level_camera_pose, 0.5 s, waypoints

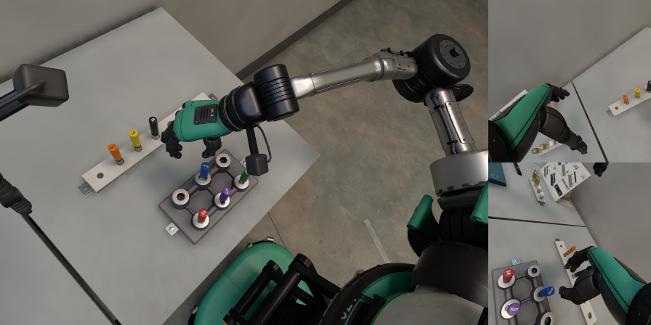R 2 502 229, -2 100 -1, -100 -2 4, 37, tips 15 20 125, 23 73 125, 7 73 126, -10 40 66, -21 39 59. L -223 348 114, 0 100 0, 74 0 -67, 96, tips 15 12 123, 21 -106 124, 4 -106 125, -13 -107 122, -28 -104 102. Camera 664, 19 90 39, 98 -20 0
R501626307498600499400498504037t500500500i500500500m500500500r500500500l500500500 L444587279500600500574500433096t500500500i500500500m500500500r500500500l500500500

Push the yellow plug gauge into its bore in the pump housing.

R470629322498600501418498558037m500501500
